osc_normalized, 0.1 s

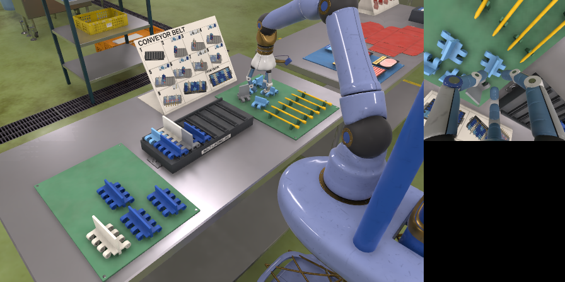R 551 -216 83, 0 0 -100, -19 98 0, 31, tips 0 -24 147, 20 12 147, -21 12 147. Base. Camera -137 717 725, 56 -54 -62, -69 -72 0

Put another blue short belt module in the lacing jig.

[-0.002, 0.002, -0.056, -0.009, -0.006, 0.014, 0.56, 0.000, 0.000, 0.000, 0.000, 0.000, 0.000, 0.000, 0.000, 0.000, 0.000, 0.000, 0.000]
